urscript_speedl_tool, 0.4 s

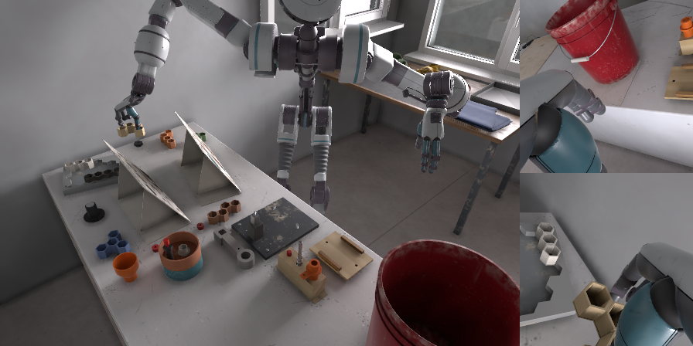R -650 833 1554, 0 100 -1, -94 0 33, 42, tips 21 16 153, 21 101 154, 9 55 78. L 558 711 1063, 0 100 0, 16 0 99, 119, tips 21 14 152, 30 -130 154, 6 -130 154. Base. Camera 1028, -1 59 81, 100 2 0

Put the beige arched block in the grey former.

speedl(in_tool([0.059, 0.024, -0.049, -0.01, 0.00, 0.72]), a=5) # right
rq_move(198) # right
set_thumb([0.000, -0.003, 0.000]) # right
set_index([0.001, 0.003, 0.000]) # right
set_middle([0.000, 0.000, 0.000]) # right
speedl(in_tool([0.000, 0.000, 0.000, 0.00, 0.00, 0.00]), a=5) # left
rq_move(0) # left
set_thumb([0.000, 0.000, 0.000]) # left
set_index([0.000, 0.000, 0.000]) # left
set_middle([0.000, 0.000, 0.000]) # left
set_base([0.000, 0.000, 0.000])
